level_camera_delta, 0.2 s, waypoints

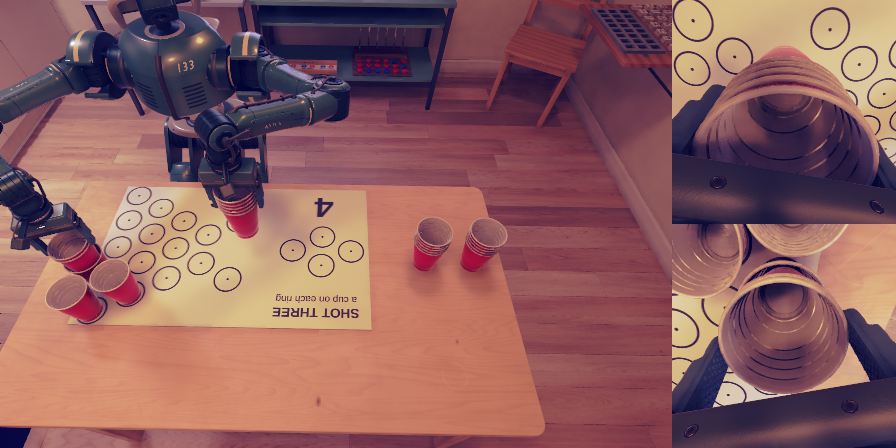R -650 794 506, 0 100 0, -94 0 -33, 90. L -217 678 549, 0 100 0, -100 0 0, 91. Base. Camera 975, 1 81 58, 100 -1 0

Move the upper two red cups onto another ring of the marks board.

R500463499500500500499 L500500500500500500498
